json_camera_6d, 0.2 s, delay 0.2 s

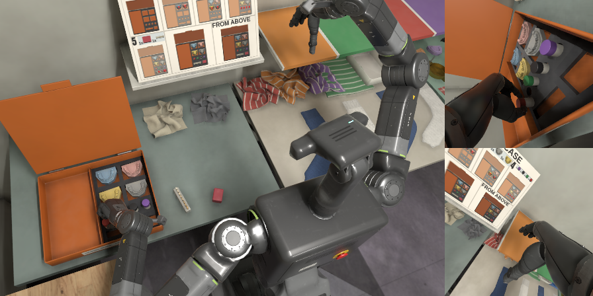R 231 -322 904, -7 51 86, -34 -82 46, 96, tips 15 -12 123, 21 106 124, 4 106 125, -13 107 122, -28 104 102. L -376 241 1043, -58 57 58, 34 82 -46, 10, tips 16 -28 125, 16 -62 126, 7 -45 63, -10 -43 56, -22 -42 51. Base. Camera 1901, 7 -51 -86
{"right": {"position": [0.231, -0.322, 0.904], "rotation": [-0.938, 0.260, -0.230, -0.340, -0.820, 0.460], "gripper": 0.096, "thumb": [0.015, -0.012, 0.123], "index": [0.021, 0.106, 0.124], "middle": [0.004, 0.106, 0.125], "ring": [-0.013, 0.107, 0.122], "little": [-0.028, 0.104, 0.102]}, "left": {"position": [-0.376, 0.241, 1.043], "rotation": [0.739, 0.074, 0.670, 0.338, 0.820, -0.462], "gripper": 0.010, "thumb": [0.016, -0.028, 0.125], "index": [0.016, -0.062, 0.126], "middle": [0.007, -0.045, 0.063], "ring": [-0.010, -0.043, 0.056], "little": [-0.022, -0.042, 0.051]}, "base": [0.000, 0.000, 0.000]}

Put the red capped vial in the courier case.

{"right": {"position": [0.231, -0.322, 0.904], "rotation": [-0.938, 0.260, -0.229, -0.340, -0.820, 0.460], "gripper": 0.096, "thumb": [0.015, -0.012, 0.123], "index": [0.021, 0.106, 0.124], "middle": [0.004, 0.106, 0.125], "ring": [-0.013, 0.107, 0.122], "little": [-0.028, 0.104, 0.102]}, "left": {"position": [-0.377, 0.241, 1.043], "rotation": [0.739, 0.073, 0.670, 0.338, 0.820, -0.462], "gripper": 0.016, "thumb": [0.016, -0.023, 0.125], "index": [0.016, -0.068, 0.126], "middle": [0.007, -0.045, 0.064], "ring": [-0.010, -0.043, 0.056], "little": [-0.021, -0.041, 0.052]}, "base": [0.000, 0.000, 0.000]}
